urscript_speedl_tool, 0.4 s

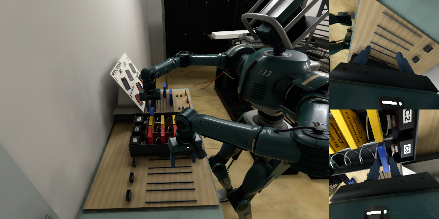R -100 533 818, 0 100 -1, -100 0 -2, 27. L 45 529 440, -4 100 5, -96 -2 -26, 72. Base. Camera 678, -3 55 84, 100 5 0

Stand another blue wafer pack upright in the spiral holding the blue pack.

speedl(in_tool([-0.182, -0.036, -0.062, 0.00, 0.00, 0.00]), a=5) # right
rq_move(191) # right
speedl(in_tool([0.000, 0.000, 0.000, 0.00, 0.00, 0.00]), a=5) # left
rq_move(89) # left
set_base([0.000, 0.000, 0.000])
